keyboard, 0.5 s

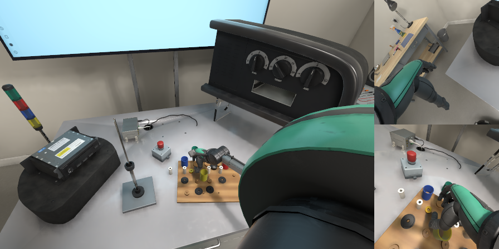R 38 671 524, -31 95 -5, -14 0 99, 21, tips 17 22 106, 17 72 107, 6 44 74, -10 40 66, -22 39 59. L -506 469 58, 1 100 -1, 97 -1 -23, 96, tips 15 12 123, 21 -106 124, 4 -106 125, -13 -107 122, -28 -104 102. Base. Head -42 38. Camera 1487, 0 62 79, 100 0 0

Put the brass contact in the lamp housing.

R> a16 f41 s2 x1
